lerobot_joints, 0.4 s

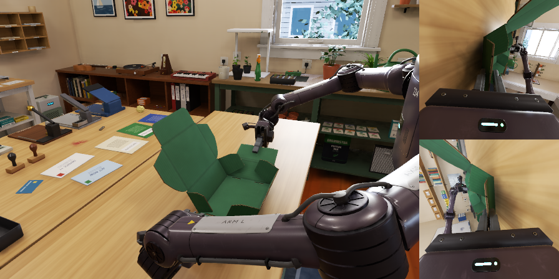R joints 74 56 -99 68 -35 66 123, 545 -224 924, 0 94 -34, 0 -34 -94, 3. L joints 74 56 -98 65 -40 68 118, 546 233 926, 0 -94 -34, 0 -34 94, 16. Torso joints 728. Base. Camera 294 760 1416, 38 -83 -40, -91 -41 -1
{"right_j1.pos": 73.8, "right_j2.pos": 56.4, "right_j3.pos": -99.3, "right_j4.pos": 68.0, "right_j5.pos": -34.5, "right_j6.pos": 66.5, "right_j7.pos": 122.9, "right_grip.pos": 3, "left_j1.pos": 73.9, "left_j2.pos": 55.7, "left_j3.pos": -98.2, "left_j4.pos": 65.4, "left_j5.pos": -39.7, "left_j6.pos": 68.0, "left_j7.pos": 118.5, "left_grip.pos": 15, "t1.pos": 728.2, "forward.pos": 0.0, "left.pos": 0.0, "turn_left.pos": 0.0}

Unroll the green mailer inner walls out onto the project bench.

{"right_j1.pos": 80.9, "right_j2.pos": 57.2, "right_j3.pos": -105.6, "right_j4.pos": 68.7, "right_j5.pos": -39.9, "right_j6.pos": 62.8, "right_j7.pos": 119.6, "right_grip.pos": 45, "left_j1.pos": 80.9, "left_j2.pos": 56.4, "left_j3.pos": -104.7, "left_j4.pos": 65.9, "left_j5.pos": -44.9, "left_j6.pos": 64.4, "left_j7.pos": 115.7, "left_grip.pos": 46, "t1.pos": 728.2, "forward.pos": 0.2, "left.pos": 0.1, "turn_left.pos": 0.0}
